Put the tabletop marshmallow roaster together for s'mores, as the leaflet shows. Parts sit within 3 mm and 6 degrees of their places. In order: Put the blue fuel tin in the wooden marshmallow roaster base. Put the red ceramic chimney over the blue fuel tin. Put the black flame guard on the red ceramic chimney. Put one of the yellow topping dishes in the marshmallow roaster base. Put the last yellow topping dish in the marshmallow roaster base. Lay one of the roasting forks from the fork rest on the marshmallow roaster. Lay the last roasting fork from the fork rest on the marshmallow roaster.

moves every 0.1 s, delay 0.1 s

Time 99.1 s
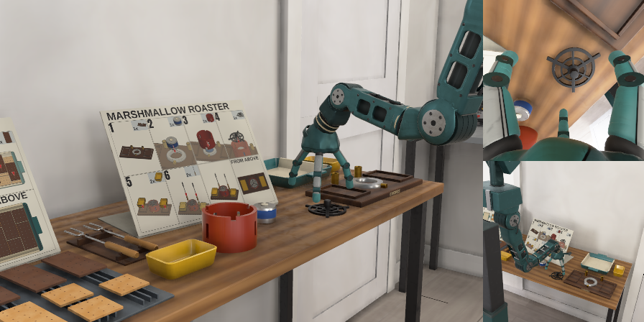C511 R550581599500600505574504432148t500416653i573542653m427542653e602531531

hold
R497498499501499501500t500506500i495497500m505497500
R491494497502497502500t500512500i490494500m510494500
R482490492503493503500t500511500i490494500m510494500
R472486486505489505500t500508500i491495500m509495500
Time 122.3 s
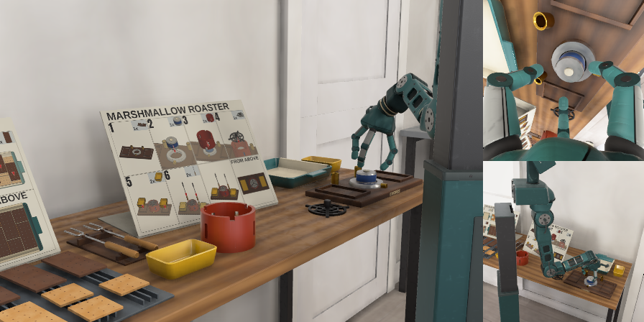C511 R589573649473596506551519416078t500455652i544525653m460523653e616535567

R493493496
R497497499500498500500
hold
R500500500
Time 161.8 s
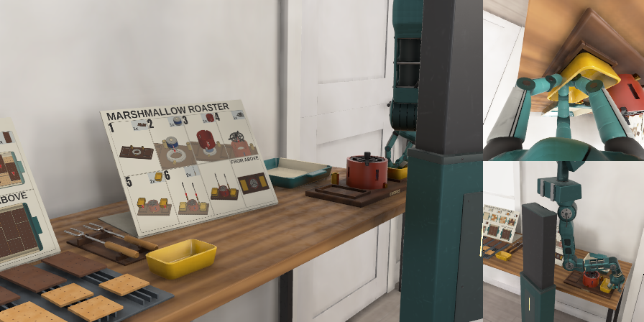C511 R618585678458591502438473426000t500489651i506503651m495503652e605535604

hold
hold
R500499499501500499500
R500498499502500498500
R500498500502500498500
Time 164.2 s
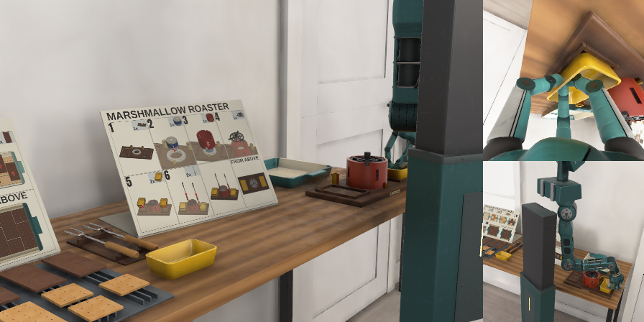C511 R618585678462592505437478425000t500489651i506503651m495503652e604535601

Rt500501500i499500500m501500500
Rt500499500i501500500m499500500
Rt500499500i501501500m499501500
Rt500499499i501501499m499501499
R500501501t500498499i502501499m498501499
Rt500490501i511506500m488507500
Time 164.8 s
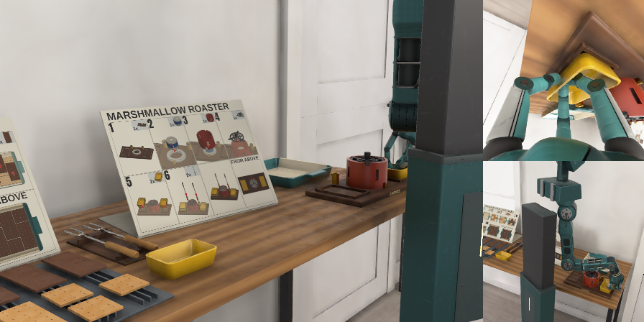C511 R618585678462592505437478425005t500486651i508505652m493504652e604535601

Rt500488501i514508500m485508500
Rt500493501i512507501m488507500
Rt500499501i504502501m496502501
R500497500t500503501
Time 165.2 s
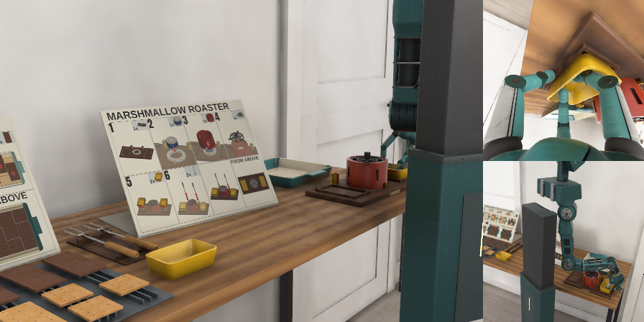C511 R618585678462592505437478425032t500475652i521512652m479512652e604535601

R500493500
R498486500501500499500i499499500
R495479501501500498500
R487472502503499496500
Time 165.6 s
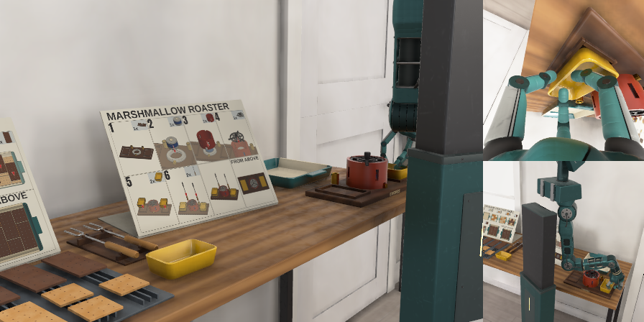C511 R618581678463593506437480425029t500478653i520511652m480511653e604535601

R478467503505498493500
R464468502506498491500
R452471501508498489500
R444474499508497490500
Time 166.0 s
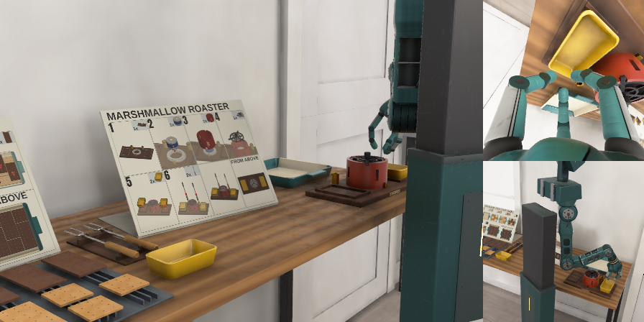C511 R607569680473596512437492423028t500478653i519511652m480511653e602535599

R441477496507496492500
R441477497507495495500
R442476498506495497500
R446474500504495499500
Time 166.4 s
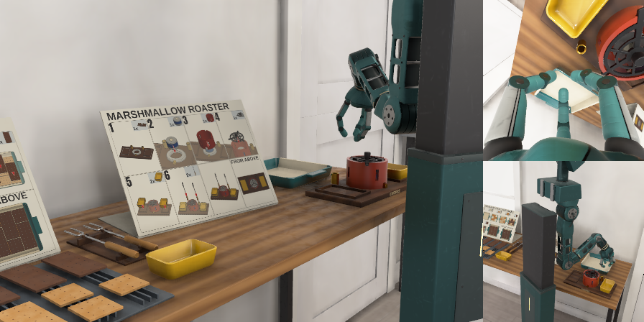C511 R583558679483596522442508419028t500478653i519511652m480511653e600535596

R453474502503496500500
R464478503502497500500
R476484502502497500500
R487491501501498501500
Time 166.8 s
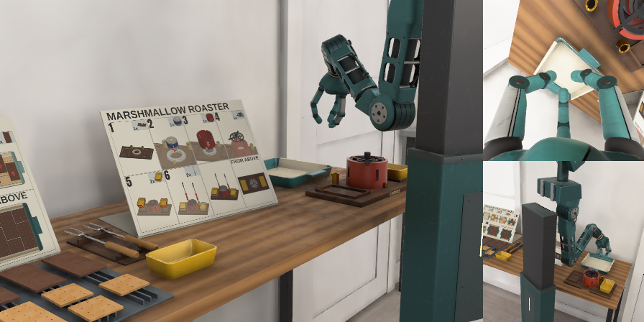C511 R565548680484595526446513417028t500478653i519511652m480511653e595535604

R495496500
hold
hold
hold
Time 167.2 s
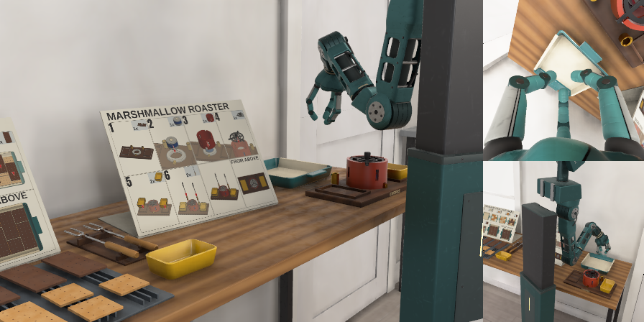C511 R563547680483595526447513417028t500478653i519511652m480511653e593534606

B495500503
B486500509
B475500516
B465499523
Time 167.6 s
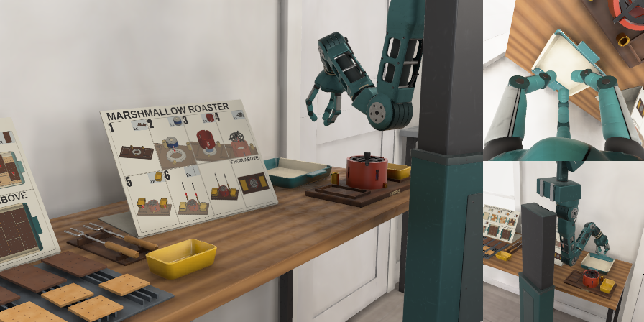C511 R563547677482595525448513416028t500478653i519511652m480511653e594534604

B456499529
B448498533
R500499498 B441498537
B436498541
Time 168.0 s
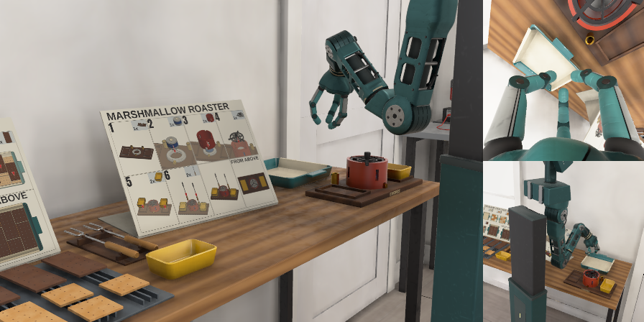C511 R562547654480595524455513412028t500478653i519511652m480511653e599534587

B432497543
B429497545
B428497544
B429497544
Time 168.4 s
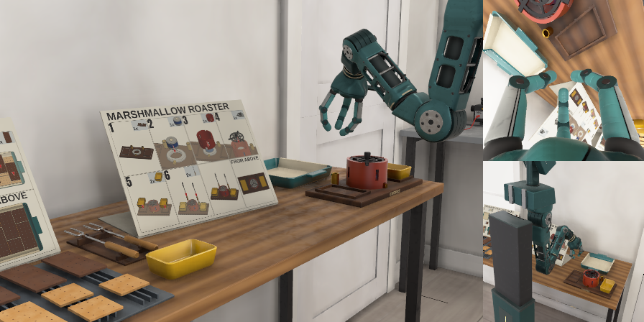C511 R565547622477595522467513407028t500478653i519511652m480511653e609534561

B431497544
B435497541
B441498536
B448498532
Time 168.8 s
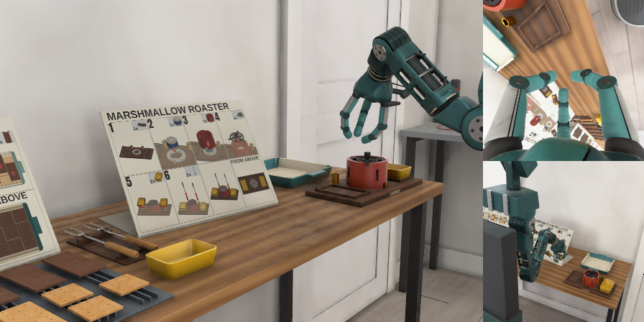C511 R573547591474595519479513403028t500478653i519511652m480511653e624534535

B455499527
B464499523
B474499516
R499501503 B485499510
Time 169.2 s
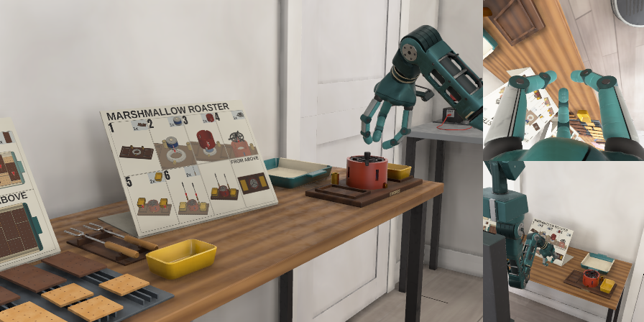C511 R579547572473595517486513402028t500478653i519511652m480511653e636534519

B495500505
B506500513
B518500531
R497501501 B528501550
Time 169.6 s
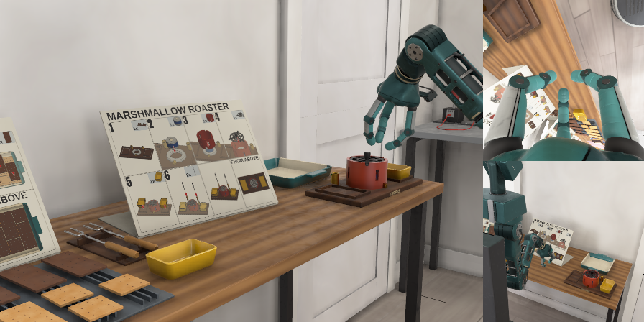C511 R578547570472595516489513402028t500478653i519511652m480511653e638534517

R496501500 B534502563
B537502568
B536502564
B530501555
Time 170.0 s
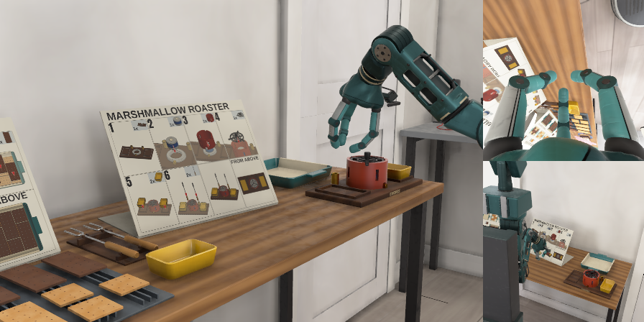C511 R555547562470595511506513401028t500478653i519511652m480511653e624534520

B521501540
B511500520
hold
R504499500
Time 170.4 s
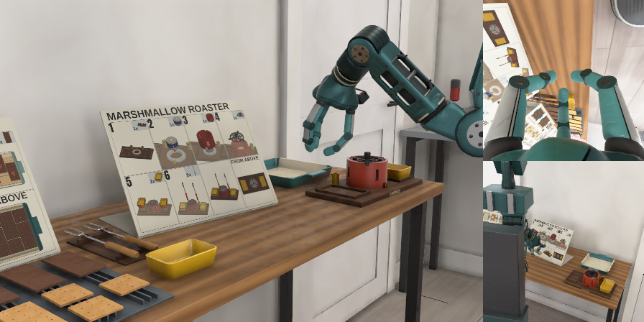C511 R542547556470595508516513402028t500478653i519511652m480511653e614534521

hold
R500500501
hold
hold
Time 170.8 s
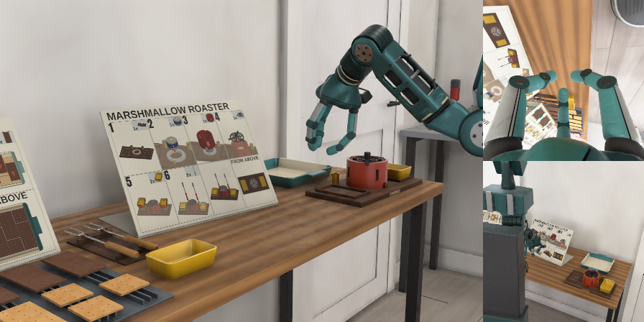C511 R544547556469595508515513402028t500478653i519511652m480511653e615534521

hold
hold
hold
R500503500
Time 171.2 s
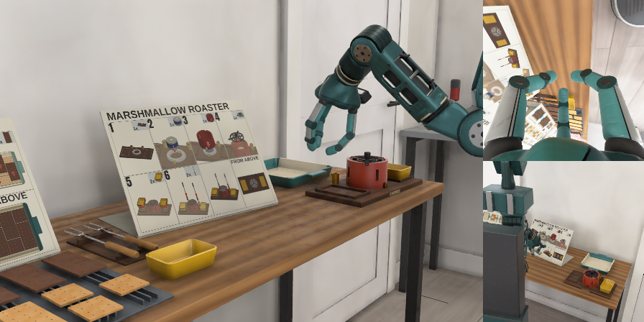C511 R543547556470595508515513402028t500478653i519511652m480511653e614534521

R499509500e500509500
R500517500e499518500
R500523500e500524500
R500527500e503523499
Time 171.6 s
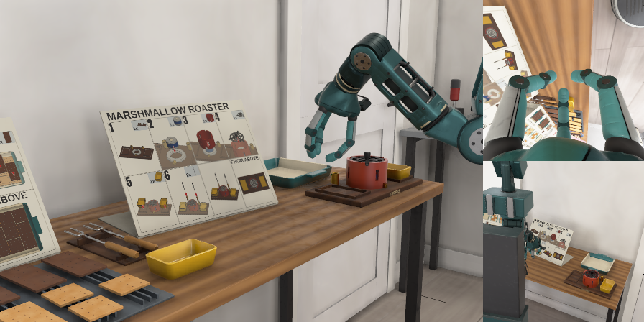C511 R543552556470595508515513402028t500478653i519511652m480511653e615538521

R500526500e503522499
R501524500e502521500
R500521500e500521500
R500521500e500521500
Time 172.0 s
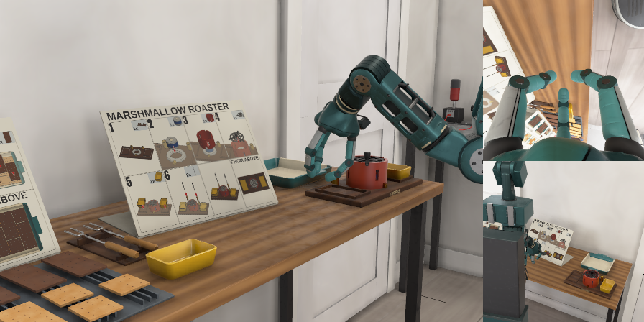C511 R544563556470595508515513402028t500478653i519511652m480511653e616547521

R500519500e499521500
R500520500e499521500
R500520500e499521500
R500521500e499521500
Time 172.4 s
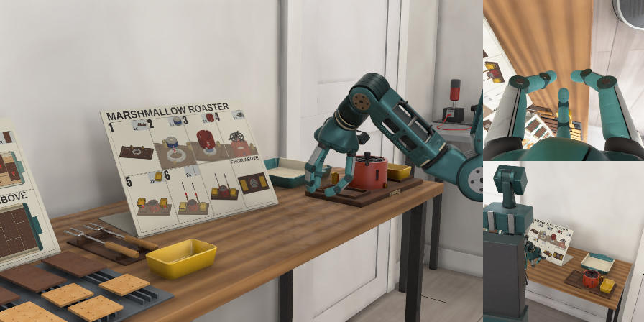C511 R543571556470595508515513402028t500478653i519511652m480511653e616556521

R500518500e498521501
R500511500e496517501
R500504500
hold
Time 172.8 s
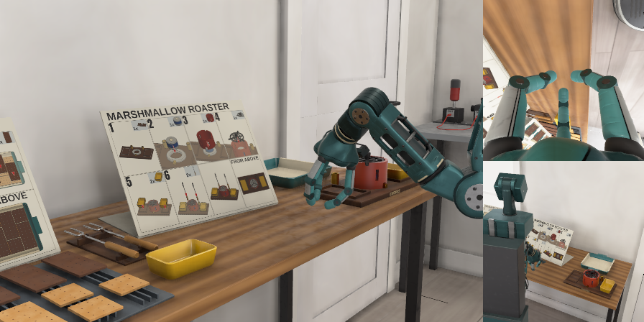C511 R543577556469595508515513402028t500478653i519511652m480511653e615564521

hold
hold
hold
R495500496500499500500t500497500i503501500m498501500
R488500491500497500500
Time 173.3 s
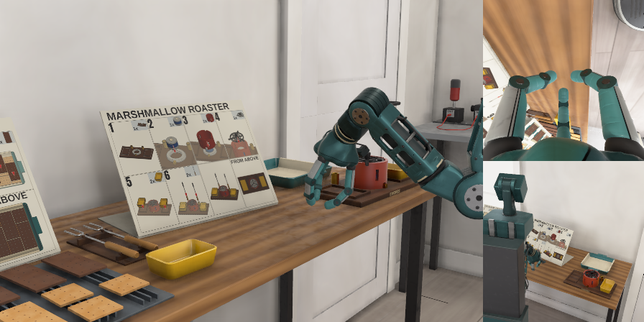C511 R543577556470595508515513402028t500478653i519511652m480511653e614564521

R479500484500494500500
R471499477501492501500
R464497469501490501500
R460495463500489501500
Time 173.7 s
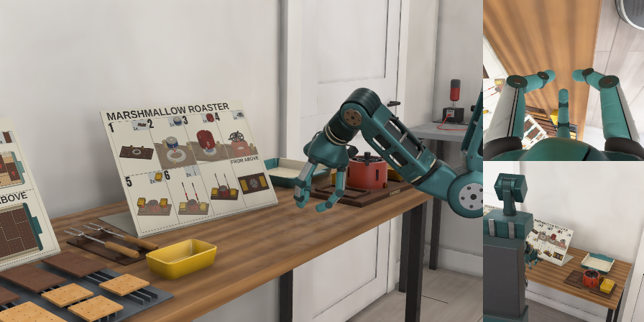C511 R536577550469595506522514404034t500475653i522513652m478512653e610564520

R459493461500488501500
R460492460500488501500
R460491460499488501500
R460491460499489501500
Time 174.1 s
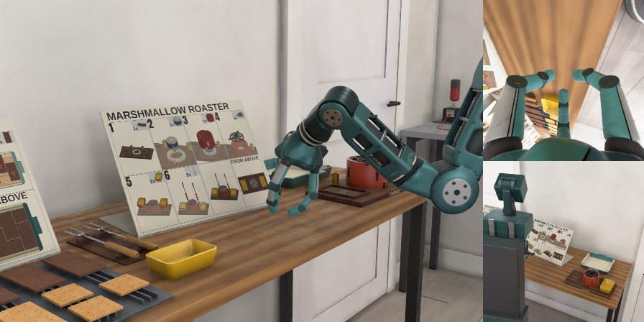C511 R519574534467595502538515409034t500475653i522513652m478512653e598560517

R459492460499489501500
R458493460499488501500
R457497462499488501500
R457501464500488501500
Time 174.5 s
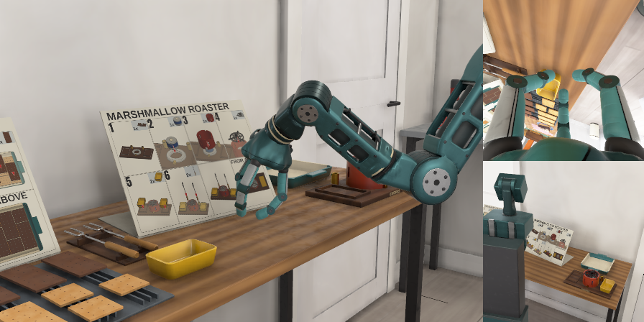C511 R501571517467594495552514416034t500475653i522513652m478513653e585554512

R460507467499488501500
R464512470499489501500
R472517477498492501500
R480517484498494502500
